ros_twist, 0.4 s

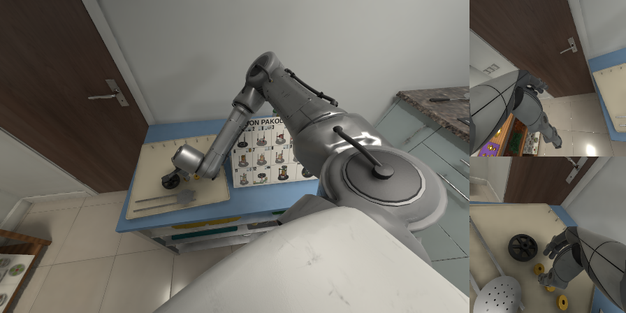R 560 -80 55, 0 0 -100, 100 3 0, 41, tips 14 22 134, 25 79 135, 7 80 135, -11 43 72. L 583 315 464, 0 0 -100, -100 0 0, 104, tips 9 10 133, 25 -112 135, 7 -113 135, -11 -113 131. Base. Head -35 50. Camera 119 -43 642, 52 -37 -77, -57 -82 0

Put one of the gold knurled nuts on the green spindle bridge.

right_twist: {linear: {x: 0.000, y: -0.004, z: -0.002}, angular: {x: 0.00, y: 0.00, z: 0.00}}
right_gripper: {position: 0.041}
right_thumb: {thumb_x: 0.000, thumb_y: 0.000, thumb_z: 0.000}
right_index: {index_x: 0.000, index_y: 0.000, index_z: 0.000}
right_middle: {middle_x: 0.000, middle_y: 0.000, middle_z: 0.000}
right_ring: {ring_x: 0.000, ring_y: 0.000, ring_z: 0.000}
left_twist: {linear: {x: 0.000, y: 0.000, z: 0.000}, angular: {x: 0.00, y: 0.00, z: 0.00}}
left_gripper: {position: 0.104}
left_thumb: {thumb_x: 0.000, thumb_y: 0.000, thumb_z: 0.000}
left_index: {index_x: 0.000, index_y: 0.000, index_z: 0.000}
left_middle: {middle_x: 0.000, middle_y: 0.000, middle_z: 0.000}
left_ring: {ring_x: 0.000, ring_y: 0.000, ring_z: 0.000}
cmd_vel: {linear: {x: 0.000, y: 0.000}, angular: {z: 0.000}}
head: {pan: 0.00, tilt: 0.00}
